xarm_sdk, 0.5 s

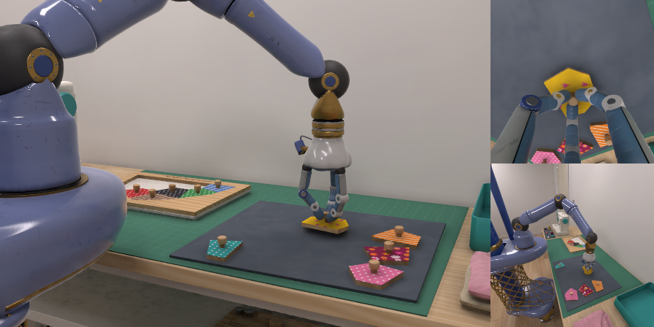R 481 -308 41, 0 -1 -100, 44 -90 1, 10, tips 0 -12 146, 12 7 146, -12 7 146. Base. Camera -479 -627 346, 87 45 -20, 46 -89 -1
arm.set_servo_cartesian([480.7, -308.3, 41.4, 179.5, 0.2, 26.2])
arm.set_gripper_position(58)
arm.move_thumb(0.0, -11.6, 145.9)
arm.move_index(11.8, 6.5, 146.5)
arm.move_middle(-11.7, 6.8, 146.0)
base.move(0.0, 0.0, 0.0)

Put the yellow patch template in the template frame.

arm.set_servo_cartesian([488.0, -282.7, 74.6, 179.8, 0.1, 40.5])
arm.set_gripper_position(0)
arm.move_thumb(0.0, 3.3, 137.7)
arm.move_index(-8.1, -4.5, 133.5)
arm.move_middle(6.8, -3.2, 134.1)
